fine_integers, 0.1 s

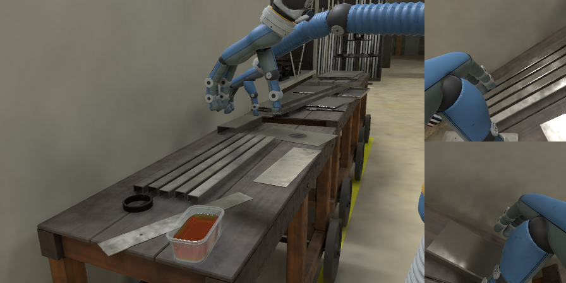R 947 -587 814, 1 3 -100, 99 -11 1, 129, tips 26 -3 198, 37 151 200, 7 153 200, -22 154 194. L 641 101 983, 0 -1 -100, -100 2 0, 138, tips 27 7 198, 37 -157 200, 7 -156 199, -22 -158 194. Camera 263 1062 1167, 44 -85 -27, -89 -45 -4
94701,-58659,81428,-23270,-20860,-441,12897,2638,-271,19827,3692,15144,20003,693,15288,19980,-2207,15354,19428,64074,10081,98285,22002,-22342,105,13799,2672,729,19811,3693,-15678,19961,722,-15640,19927,-2194,-15792,19362

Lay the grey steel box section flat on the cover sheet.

95027,-59073,76753,-23177,-20918,-549,14512,2637,-1126,19825,3692,16044,20003,696,16065,19997,-2200,16134,19410,64091,10022,98296,22018,-22327,80,13796,2679,768,19804,3699,-15631,19990,721,-15662,19927,-2196,-15857,19367
